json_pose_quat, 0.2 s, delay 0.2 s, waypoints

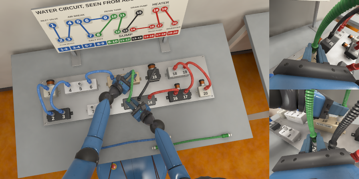R 473 -56 95, 74 52 -42, 57 -82 1, 20. L 615 -96 121, 58 -70 -42, -77 -64 0, 20. Base. Camera 269 -45 1361, 21 -4 -98, -17 -99 0
{"right": {"position": [0.473, -0.056, 0.095], "rotation": [0.159, -0.803, -0.256, -0.515], "gripper": 0.020}, "left": {"position": [0.615, -0.096, 0.121], "rotation": [0.229, 0.764, -0.356, 0.487], "gripper": 0.020}, "base": [0.000, 0.000, 0.000]}

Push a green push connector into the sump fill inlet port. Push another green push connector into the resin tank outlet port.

{"right": {"position": [0.474, -0.055, 0.080], "rotation": [0.160, -0.805, -0.257, -0.510], "gripper": 0.000}, "left": {"position": [0.616, -0.098, 0.106], "rotation": [0.228, 0.766, -0.358, 0.482], "gripper": 0.000}, "base": [0.000, 0.000, -0.001]}
